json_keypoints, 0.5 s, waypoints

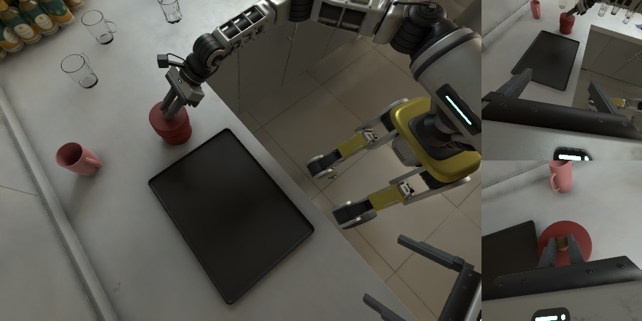R 688 -349 925, 75 12 -65, 16 -99 0, 22. L 422 201 1078, 39 -74 -55, -90 -42 -7, 110. Camera 634 76 1505, -13 -33 -94, -92 39 -1
{"right": {"points": [598.4, -363.7, 1002.6, 685.0, -327.9, 924.7, 691.8, -369.9, 924.5]}, "left": {"points": [376.1, 289.6, 1144.2, 363.7, 173.6, 1073.4, 481.3, 228.3, 1082.6]}}

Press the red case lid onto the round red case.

{"right": {"points": [603.2, -362.6, 1004.9, 687.1, -332.5, 923.0, 692.3, -365.0, 923.0]}, "left": {"points": [376.1, 289.6, 1144.2, 363.6, 173.5, 1073.5, 481.2, 228.1, 1082.7]}}
